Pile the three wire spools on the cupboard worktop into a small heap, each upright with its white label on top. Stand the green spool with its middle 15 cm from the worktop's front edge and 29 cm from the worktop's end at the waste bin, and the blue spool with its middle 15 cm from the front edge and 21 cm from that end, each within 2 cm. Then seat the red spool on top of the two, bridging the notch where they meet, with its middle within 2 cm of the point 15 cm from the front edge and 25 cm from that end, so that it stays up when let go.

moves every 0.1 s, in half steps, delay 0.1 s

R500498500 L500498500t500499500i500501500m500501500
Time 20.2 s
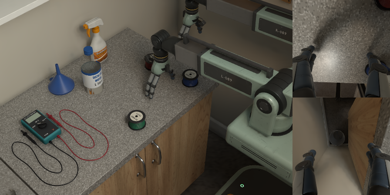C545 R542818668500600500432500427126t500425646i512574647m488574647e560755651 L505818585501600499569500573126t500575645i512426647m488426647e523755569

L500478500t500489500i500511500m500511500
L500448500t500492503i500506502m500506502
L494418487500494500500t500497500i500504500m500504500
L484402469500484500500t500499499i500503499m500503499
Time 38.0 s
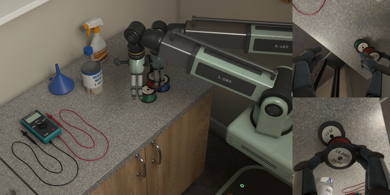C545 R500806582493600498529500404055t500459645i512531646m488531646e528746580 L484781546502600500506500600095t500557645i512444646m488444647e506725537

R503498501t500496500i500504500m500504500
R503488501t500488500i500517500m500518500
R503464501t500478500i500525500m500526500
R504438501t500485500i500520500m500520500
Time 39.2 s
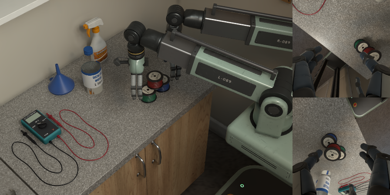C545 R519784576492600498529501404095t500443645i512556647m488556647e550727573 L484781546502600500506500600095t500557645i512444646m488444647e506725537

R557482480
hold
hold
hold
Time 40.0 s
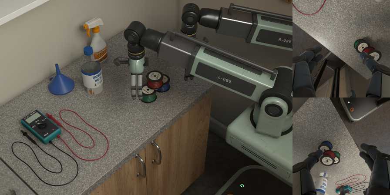C545 R528781572493600498529500404095t500443645i512556647m488556647e556726571 L484781546502600500506500600095t500557645i512444646m488444647e506725537

hold
hold
hold
hold
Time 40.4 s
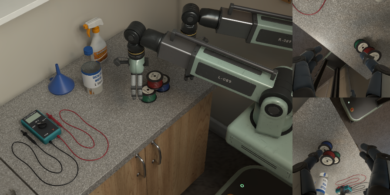C545 R528781572493600498529500404095t500443645i512556647m488556647e556726571 L484781546502600500506500600095t500557645i512444646m488444647e506725537

done
